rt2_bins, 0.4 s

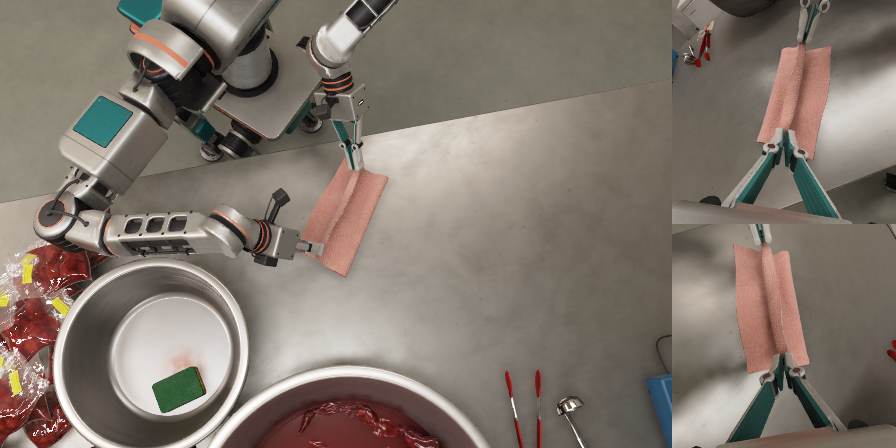R 575 -407 63, 43 36 -83, 84 16 51, 4. L 540 -191 62, 53 -41 -75, -84 -16 -51, 4. Camera 748 -588 1219, -14 21 -97, 83 55 0

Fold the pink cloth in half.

0 118 127 121 130 120 128 204 118 126 121 129 120 128 203
